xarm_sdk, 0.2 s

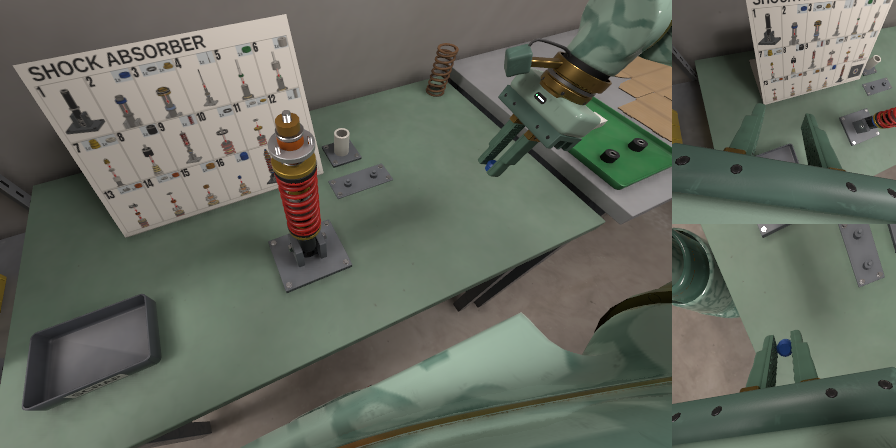R 369 -380 215, 4 33 -94, 99 -15 -1, 17. L 488 295 368, 62 -33 -71, -47 -88 0, 43. Camera 162 -27 544, 50 -21 -84, -39 -92 0
right.set_servo_cartesian([368.8, -379.7, 215.4, -179.4, -19.5, 81.4])
right.set_gripper_position(130)
left.set_servo_cartesian([488.0, 294.7, 368.4, 179.6, -44.6, -27.8])
left.set_gripper_position(331)

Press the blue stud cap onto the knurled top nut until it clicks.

right.set_servo_cartesian([380.5, -327.1, 250.0, -179.5, -20.0, 80.0])
right.set_gripper_position(0)
left.set_servo_cartesian([488.0, 294.6, 368.4, 179.6, -44.7, -27.8])
